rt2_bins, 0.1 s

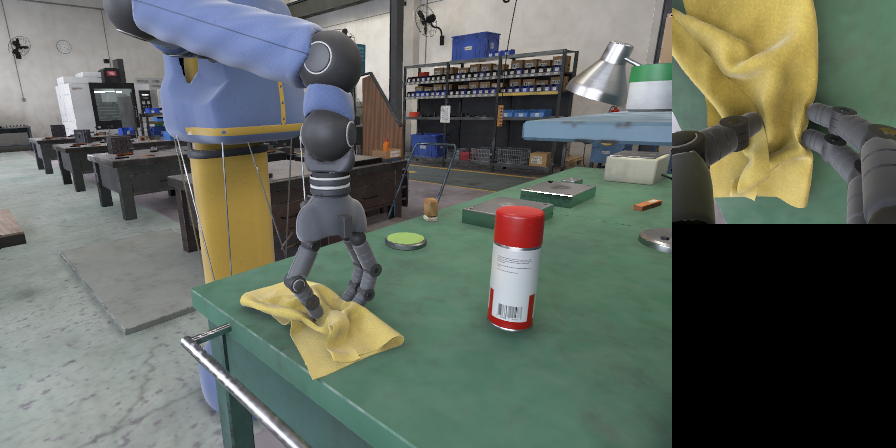R 961 -425 872, 1 0 -100, 23 97 1, 43, tips 0 -34 175, 15 33 177, -15 31 176. Camera 1411 -822 1175, -72 64 -28, 67 74 -3

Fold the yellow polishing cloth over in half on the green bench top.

0 128 128 128 128 128 128 188 128 128 128 128 128 128 128 128 128
